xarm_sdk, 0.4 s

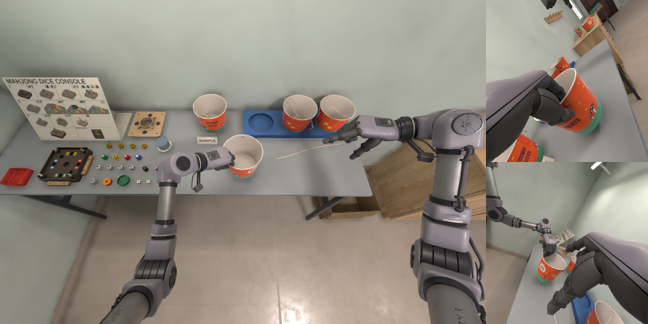R 524 -295 1127, -1 49 -87, 28 84 47, 71, tips 15 -12 123, 26 104 125, 5 43 74, -11 40 66, -27 37 59. L 553 58 946, 25 -21 -94, -40 87 -30, 0, tips 15 -40 124, 21 -54 126, 5 -51 125, -11 -50 122, -30 -55 109. Base. Head 0 62. Camera 224 0 1596, 47 0 -88, 0 -100 0
right.set_servo_cartesian([523.7, -294.9, 1126.9, 152.0, -8.0, 166.1])
right.set_gripper_position(629)
right.move_thumb(15.0, -12.1, 123.0)
right.move_index(25.8, 104.5, 124.8)
right.move_middle(5.0, 43.4, 74.5)
right.move_ring(-11.3, 40.0, 66.0)
right.move_little(-27.0, 37.2, 59.2)
left.set_servo_cartesian([553.0, 57.9, 946.3, -162.3, 7.8, -152.9])
left.set_gripper_position(0)
left.move_thumb(15.5, -40.0, 124.4)
left.move_index(21.0, -53.9, 125.8)
left.move_middle(5.0, -50.6, 125.1)
left.move_ring(-11.0, -49.7, 121.6)
left.move_little(-29.8, -55.2, 109.3)
base.move(0.0, 0.0, 0.0)
head.move(0.1, 62.1)

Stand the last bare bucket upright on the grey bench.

right.set_servo_cartesian([523.6, -294.7, 1126.8, 152.0, -8.0, 166.1])
right.set_gripper_position(632)
right.move_thumb(15.0, -13.0, 122.6)
right.move_index(25.2, 104.5, 124.8)
right.move_middle(5.0, 44.1, 74.9)
right.move_ring(-11.3, 39.8, 66.6)
right.move_little(-27.1, 37.1, 59.8)
left.set_servo_cartesian([553.3, 58.0, 913.8, -161.8, 8.1, -152.8])
left.move_thumb(15.6, -45.4, 122.7)
left.move_index(21.0, -50.0, 124.9)
left.move_middle(5.0, -50.1, 124.8)
left.move_ring(-10.4, -48.5, 121.6)
left.move_little(-29.9, -54.6, 108.9)
base.move(0.0, 0.2, 0.0)
